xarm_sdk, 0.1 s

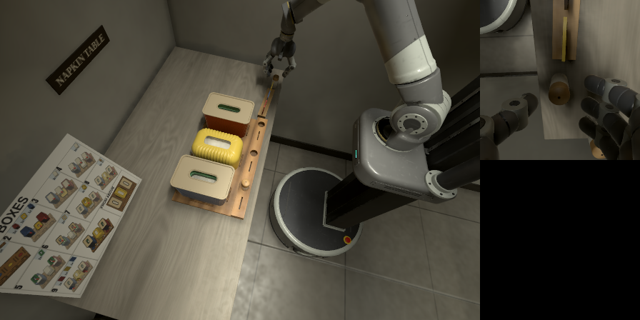R 495 -408 100, 0 0 -100, 100 -8 0, 53, tips 0 -40 176, 30 37 178, 0 37 178, -30 37 178. Base. Camera 490 553 836, 7 -48 -88, -96 -26 7
arm.set_servo_cartesian([494.8, -407.7, 100.2, -179.9, -0.1, 85.6])
arm.set_gripper_position(299)
arm.move_thumb(0.0, -39.8, 175.9)
arm.move_index(30.3, 37.4, 177.9)
arm.move_middle(0.0, 37.0, 178.4)
arm.move_ring(-30.3, 37.5, 178.0)
base.move(0.0, 0.0, 0.0)

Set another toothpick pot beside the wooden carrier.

arm.set_servo_cartesian([495.1, -407.4, 99.6, -180.0, 0.0, 85.6])
arm.set_gripper_position(289)
arm.move_thumb(0.0, -38.0, 175.9)
arm.move_index(30.3, 35.5, 177.9)
arm.move_middle(0.0, 35.1, 178.4)
arm.move_ring(-30.3, 35.5, 178.0)
